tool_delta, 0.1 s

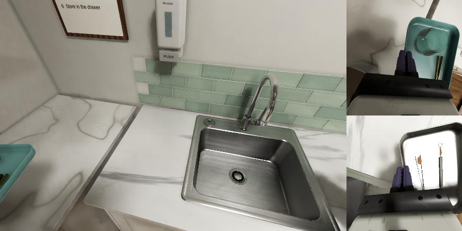R 647 518 226, 57 81 13, 22 0 -97, 3. L -479 317 160, -2 78 63, 100 0 3, 3. Base. Camera 646, 0 65 76, 100 0 0

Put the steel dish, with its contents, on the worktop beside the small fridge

R536513526489501515498 L500500500500500500497 B500500500
